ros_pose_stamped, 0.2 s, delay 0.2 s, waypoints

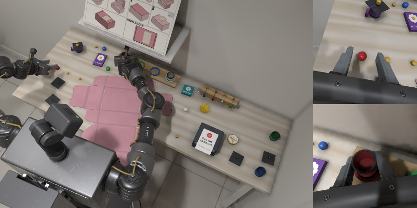R 774 118 821, 72 38 -57, 47 -88 0, 41. L 545 449 848, 76 -12 -64, -16 -99 0, 46. Camera -146 -412 2138, 46 16 -87, 38 -93 3
right_pose: {position: {x: 0.7736, y: 0.1182, z: 0.8214}, orientation: {x: -0.860, y: -0.215, z: -0.449, w: 0.110}}
right_gripper: {position: 0.0412}
left_pose: {position: {x: 0.5446, y: 0.4493, z: 0.8481}, orientation: {x: 0.903, y: -0.074, z: 0.422, w: 0.033}}
left_gripper: {position: 0.0459}

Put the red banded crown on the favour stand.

right_pose: {position: {x: 0.7737, y: 0.1176, z: 0.8175}, orientation: {x: -0.861, y: -0.210, z: -0.451, w: 0.109}}
right_gripper: {position: 0.0354}
left_pose: {position: {x: 0.5446, y: 0.4491, z: 0.8484}, orientation: {x: 0.903, y: -0.074, z: 0.422, w: 0.033}}
left_gripper: {position: 0.0468}
